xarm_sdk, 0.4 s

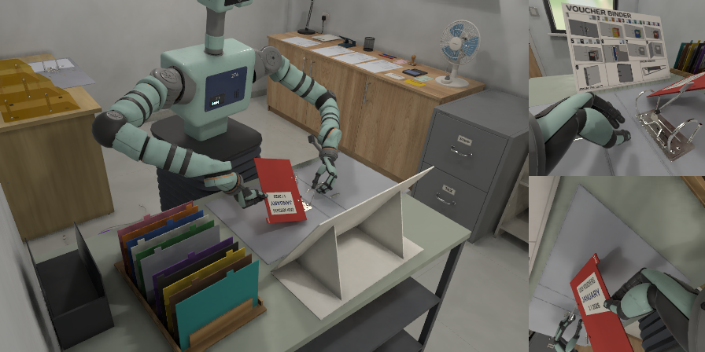R 464 -173 908, 23 95 -20, -29 -13 -95, 0, tips 19 35 103, 14 44 106, 4 40 103. L 487 68 838, -12 -70 -70, -99 17 0, 13, tips 13 -26 105, 18 -52 105, 4 -53 105. Base. Camera 1146 -902 1601, -58 62 -53, 72 70 3
right.set_servo_cartesian([464.0, -173.1, 908.1, -102.1, 14.3, -16.6])
right.set_gripper_position(0)
right.move_thumb(18.5, 35.2, 103.2)
right.move_index(13.8, 43.8, 105.6)
right.move_middle(4.3, 40.4, 103.4)
left.set_servo_cartesian([486.7, 68.4, 838.2, -179.9, -45.5, -99.7])
left.set_gripper_position(141)
left.move_thumb(12.8, -26.4, 104.8)
left.move_index(17.7, -52.2, 105.5)
left.move_middle(3.5, -52.6, 105.0)
base.move(0.0, 0.0, 0.0)

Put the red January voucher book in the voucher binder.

right.set_servo_cartesian([464.1, -174.0, 910.0, -102.0, 13.6, -16.3])
right.move_thumb(15.6, 50.9, 96.2)
right.move_index(15.8, 29.8, 99.6)
right.move_middle(4.3, 38.6, 102.2)
left.set_servo_cartesian([486.8, 68.5, 838.2, -179.9, -45.5, -99.7])
left.set_gripper_position(147)
left.move_thumb(12.4, -25.9, 105.2)
left.move_index(17.7, -52.4, 105.5)
left.move_middle(3.6, -52.7, 105.4)
